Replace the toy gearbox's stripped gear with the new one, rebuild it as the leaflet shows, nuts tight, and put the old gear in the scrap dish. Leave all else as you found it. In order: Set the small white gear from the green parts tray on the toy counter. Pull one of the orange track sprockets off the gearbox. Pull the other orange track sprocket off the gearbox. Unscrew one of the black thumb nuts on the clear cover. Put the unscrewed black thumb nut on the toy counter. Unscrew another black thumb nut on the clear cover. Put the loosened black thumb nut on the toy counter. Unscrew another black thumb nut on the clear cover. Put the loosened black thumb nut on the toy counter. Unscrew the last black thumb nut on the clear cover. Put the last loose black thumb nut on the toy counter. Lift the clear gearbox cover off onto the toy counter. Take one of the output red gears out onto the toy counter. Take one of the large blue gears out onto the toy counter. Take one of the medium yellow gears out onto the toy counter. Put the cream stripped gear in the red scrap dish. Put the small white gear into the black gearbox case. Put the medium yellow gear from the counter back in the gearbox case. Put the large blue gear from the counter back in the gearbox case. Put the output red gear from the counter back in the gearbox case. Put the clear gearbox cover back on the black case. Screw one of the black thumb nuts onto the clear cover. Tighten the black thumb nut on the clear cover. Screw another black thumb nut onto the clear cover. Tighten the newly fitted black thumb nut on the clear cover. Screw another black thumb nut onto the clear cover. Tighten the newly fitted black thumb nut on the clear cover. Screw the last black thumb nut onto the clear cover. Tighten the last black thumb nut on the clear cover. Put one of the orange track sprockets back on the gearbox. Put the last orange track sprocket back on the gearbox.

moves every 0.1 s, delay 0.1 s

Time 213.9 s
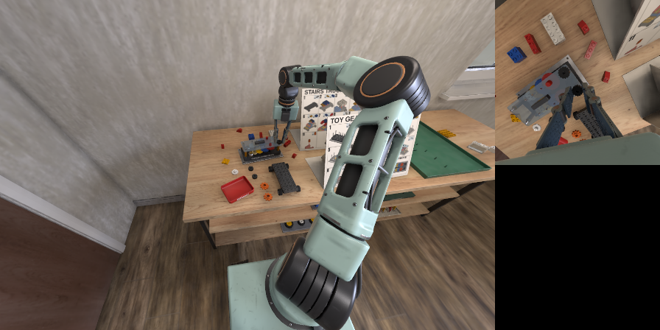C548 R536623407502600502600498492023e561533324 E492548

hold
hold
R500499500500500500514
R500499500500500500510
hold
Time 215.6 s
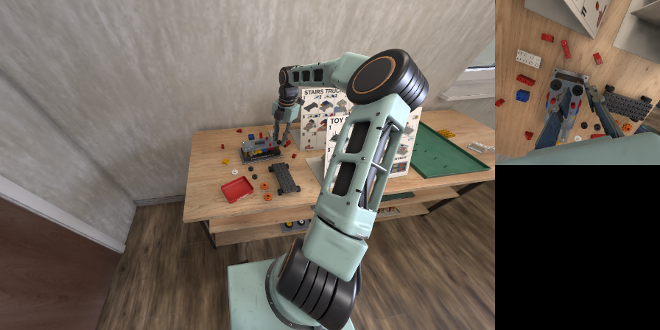C548 R537623406503600500564498423033e556530324 E492548

R500500500500547500500
R500500500500547500500
R500500500500548500500
R500500500500548500500
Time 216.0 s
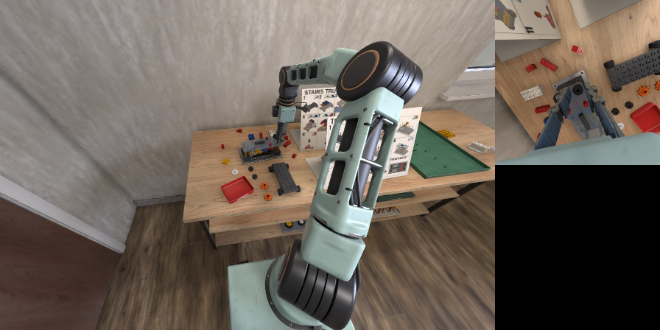C548 R536623405502600498497498400033e550528324 E492548

R500500500500548500500
R500499500500548500500
R500500500500547500500e492497499
R500500500500547500500
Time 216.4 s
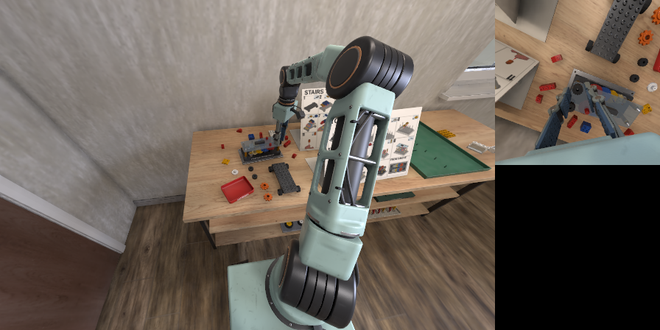C548 R536623405500600497430498428033e545526324 E492548

R500500500500547500500
R500499500500547500500
R500500500500547500500
R500500500500547500500
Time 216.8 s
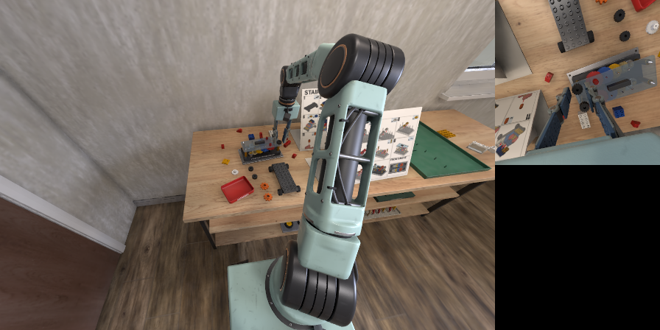C548 R535623405498600498400498493033e540524324 E492548

R500500500500547500500
R501500500500547500500
R501500500500548500500
R500500500500548500500
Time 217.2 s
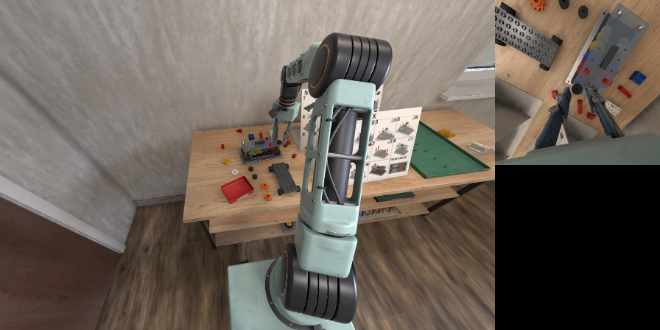C548 R534623405497600500420498561033e535523324 E492548

R500500500500547500500
R500500500500548500500e492500501
R500500500500547500500
R500500500500547500500
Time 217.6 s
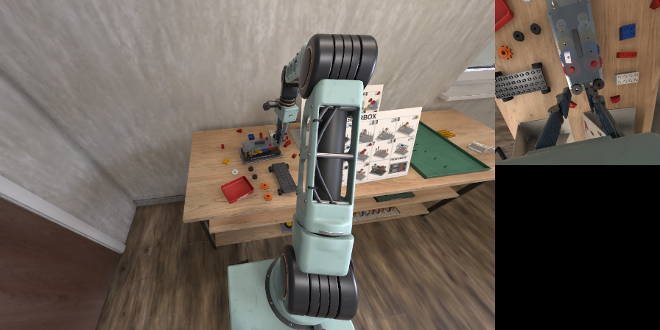C548 R534623406498600502482498598033e530523324 E492548

R500500500500547500500
R500500499499548500500
R500500499499548500500
R499500500500548499500
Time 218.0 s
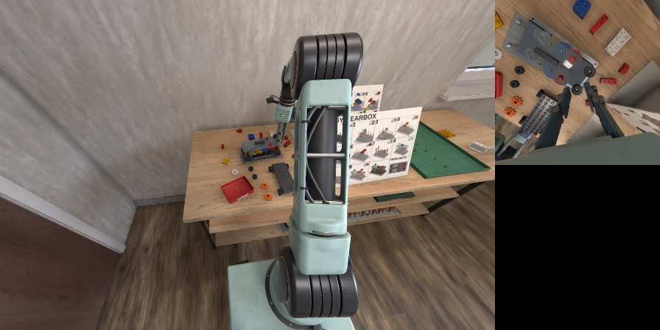C548 R535623407499600502552499585033e525523324 E492548

R499500501500547499500
R500500501500547500500
R501501500500544500500
R500501500500535500500
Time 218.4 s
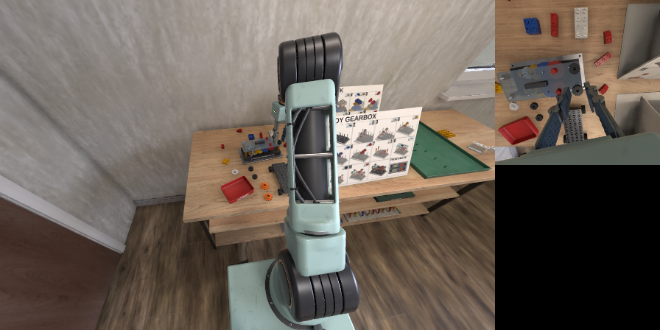C548 R536623407501600502596498529033e520524325 E492548

R500501500500526500500
R501500499500521500500e482505502
R500500499500516500500e471509504
R498500500500511499500e473510504
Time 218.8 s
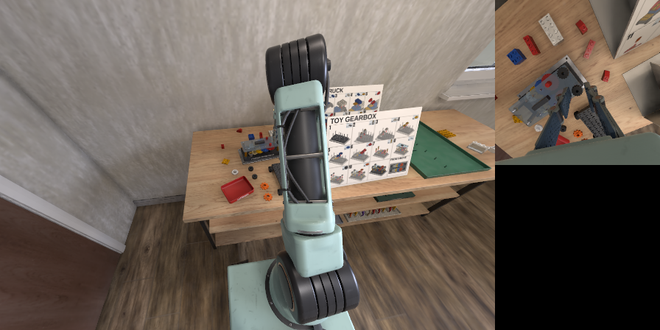C548 R536623407502600501599499484034e514525326 E492548

R500500500500505499500
hold
hold
hold
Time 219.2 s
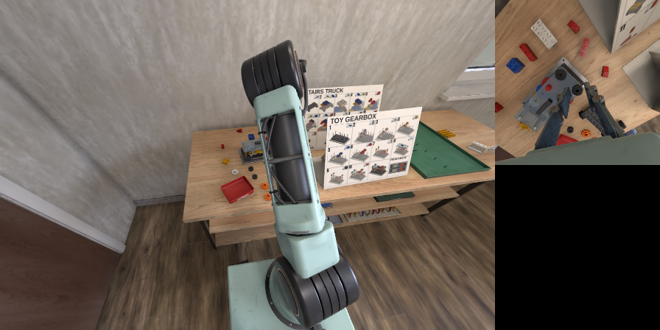C548 R536623407502600501597498474033e507528326 E492548

R499500500500500500477
hold
R500500500
hold
hold
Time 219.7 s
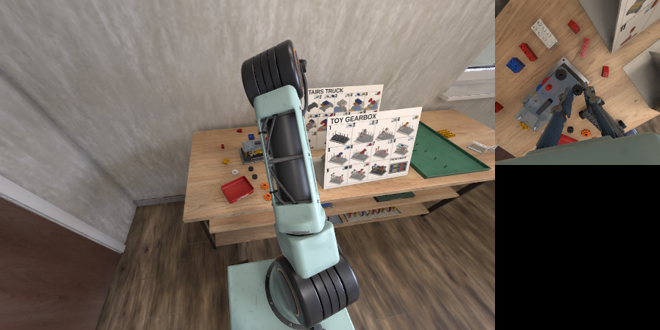C548 R536623406502600501597498474024e508528326 E492548

hold
hold
hold
R500500500500495500500
R500500500500489500500
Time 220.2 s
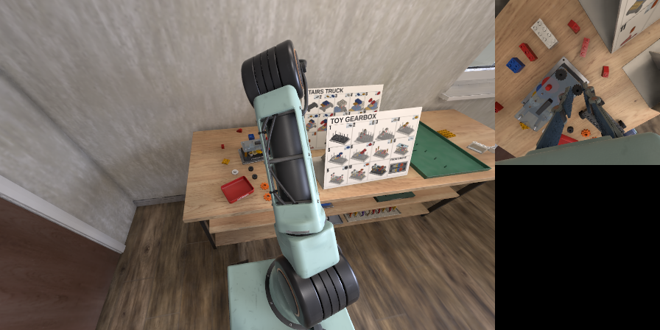C548 R536623406502600501597498475023e508528326 E492548

R500500500500481500500
R500500500500472500500
R500500500500463500500
R500500500500457500500
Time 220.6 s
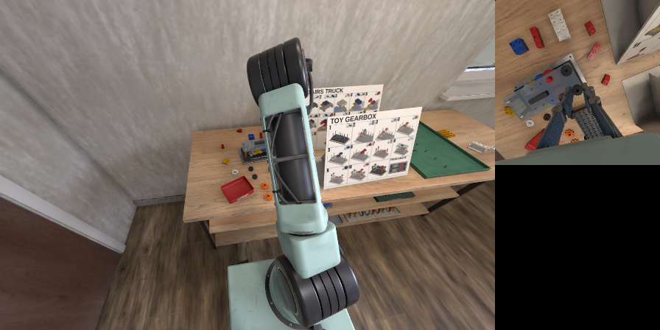C548 R536623407502600502599498510023e510527326 E492548

R500500500500453500500
R500500500500452500500
R501499501500452500500
R501499501500452500500
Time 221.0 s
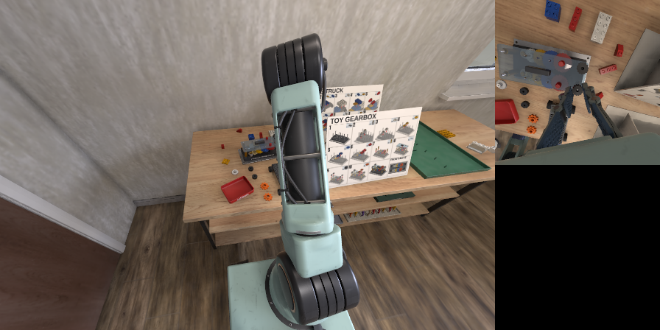C548 R535623407500600503568498573023e515525325 E492548

R500499501500452500500
R500499501500453500500
R500499501500453501500
R501500501500452501500
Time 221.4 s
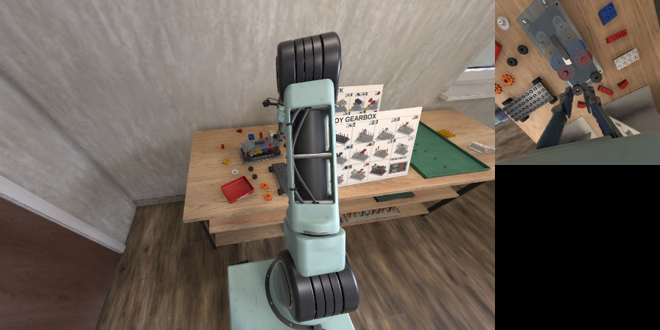C548 R534623406499600502502498600023e520524325 E492548

R501500501500453500500
R500499501500453500500
R500499501500452500500
R500499501500451500500
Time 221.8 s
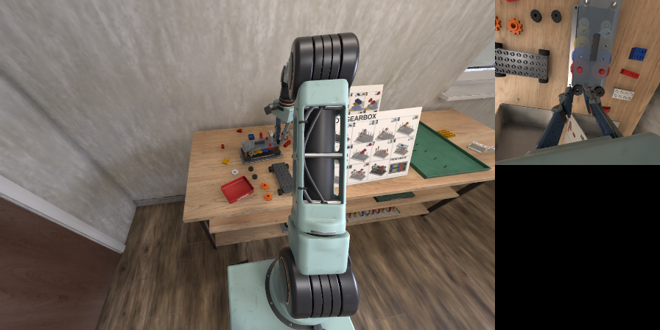C548 R534623405497600500434498575023e525523324 E492548

R500499501500452500500
R500499501500452500500
R500499501500453500500
R500499501500452500500
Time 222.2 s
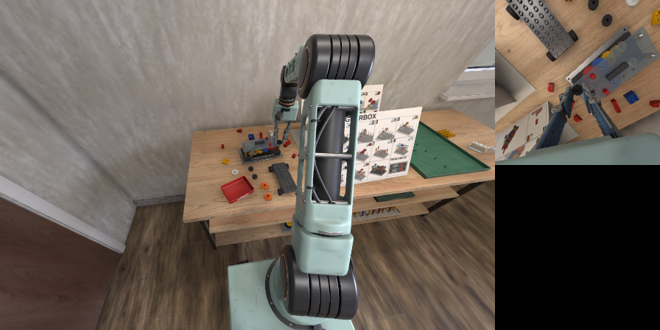C548 R535623405498600498401498511023e530523324 E492548

R500499501500453500500
R500499501500452500500
R500499501500451500500
R500499501500452501500
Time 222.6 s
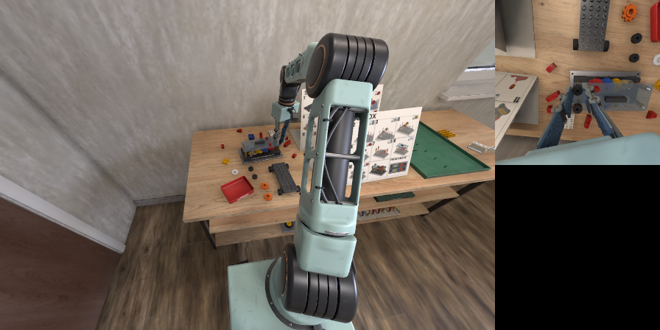C548 R535623404500600497419498441023e534523324 E492548

R500499501500453501500
R500499501500452501500
R500499501500451500500
R501499501500453500500
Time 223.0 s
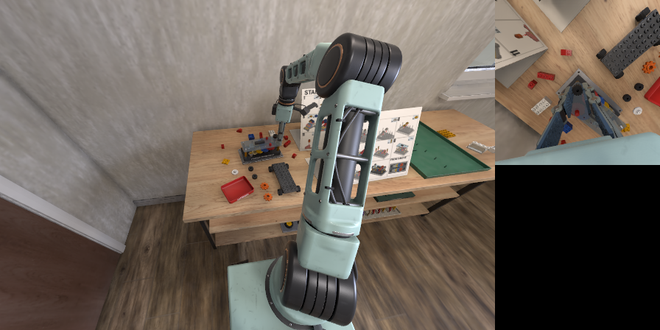C548 R536623405502600498480498402023e539524324 E492548

R500499501500453501500
R500499501500452501500
R500499501500452500500
R500499501500453500500
